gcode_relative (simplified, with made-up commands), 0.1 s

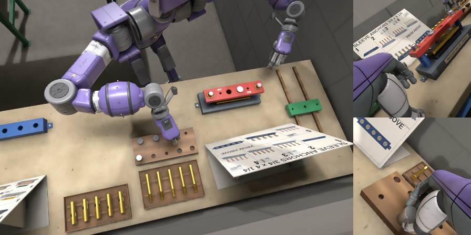R 494 -211 64, 0 0 -100, 100 -9 0, 23, tips 15 28 124, 24 65 125, 6 66 125, -10 42 57. L 471 366 79, 22 -26 -94, -60 72 -34, 50, tips 15 -14 124, 24 -79 125, 6 -79 125, -10 -40 66. Base. Camera 657 -340 920, -23 21 -95, 56 82 4

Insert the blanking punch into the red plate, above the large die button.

T1 G91 G1 X0.3 Y-0.2 Z4.9 A0.0 B0.0 C0.0 S7.9
T2 G91 G1 X0.0 Y0.0 Z0.0 A0.0 B0.0 C0.0 S49.9
